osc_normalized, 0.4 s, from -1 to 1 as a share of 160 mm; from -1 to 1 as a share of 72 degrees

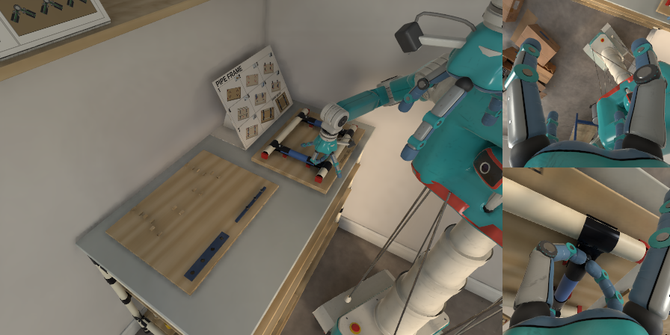R 168 -480 850, 3 -6 -100, 99 16 2, 4, tips 0 -9 111, 96 0 108, 0 8 110, -96 0 109. L 417 -17 1391, 0 0 -100, 0 -100 0, 126, tips 0 73 123, 73 0 123, 0 -73 123, -73 0 123. Base. Camera 770 129 1616, -33 -64 -70, -89 45 0

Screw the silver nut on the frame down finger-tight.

[0.000, 0.002, 0.049, 0.010, -0.025, -0.341, 0.88, 0.000, 0.000, 0.000, 0.000, 0.000, 0.000, 0.000, 0.007, 0.008, 0.000, 0.000, 0.000, 0.000, 0.000, 0.000, 0.000, 0.000, 0.000, -1.00, 0.000, 0.000, 0.000, 0.000, 0.000, 0.000, 0.000, 0.000, 0.000, 0.000, 0.000, 0.000, 0.000, 0.000, 0.000]
